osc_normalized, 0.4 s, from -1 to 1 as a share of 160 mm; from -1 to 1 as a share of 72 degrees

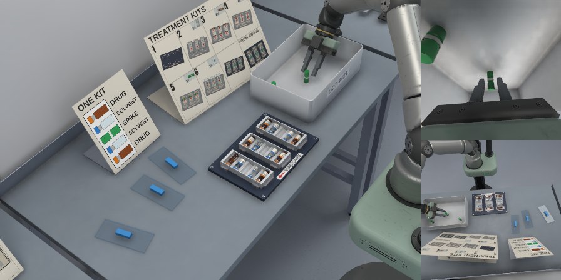R 540 -241 43, -2 63 -78, -100 -3 0, 28. Camera -238 1083 1312, 48 -50 -72, -77 -64 -6

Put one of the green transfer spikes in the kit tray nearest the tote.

[-0.001, 0.000, -0.037, 0.000, 0.000, 0.000, 0.50]
